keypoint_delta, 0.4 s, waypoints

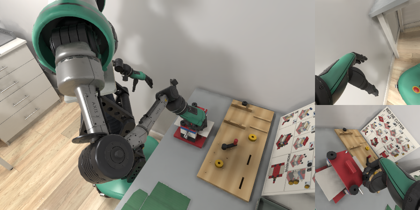R 92 676 507, 0 100 1, 99 0 -11, 12, tips 13 30 124, 26 56 125, 5 58 125, -10 43 56, -22 42 51. L -176 835 954, 0 100 0, -97 0 -24, 96, tips 15 12 123, 21 -106 124, 4 -106 125, -13 -107 122, -28 -104 102. Base. Camera 1579, -7 72 69, 100 9 0

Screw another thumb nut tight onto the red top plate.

R500500500513500504487500496t510538481i493481491m500479488r500500500l501499501 L500500500 B500500500
